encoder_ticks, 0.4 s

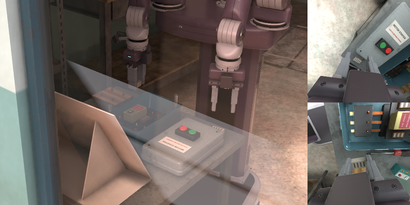R joints -8 10 56 95 0 19 -80, 370 -147 106, 1 0 -100, 100 -4 1, 39. L joints -1 38 10 104 0 28 20, 458 183 145, 0 0 -100, 32 -95 0, 43. Torso joints 712. Base. Camera 1707 577 827, -79 -39 -46, -45 89 2
1959,2166,2681,3126,2042,2259,1143,39,2039,2478,2165,3227,2050,2372,2271,43,712,0,0,2048

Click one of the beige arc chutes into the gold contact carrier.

1877,2293,2547,2948,2049,2454,1282,0,2039,2478,2165,3227,2050,2371,2271,43,711,0,0,2048
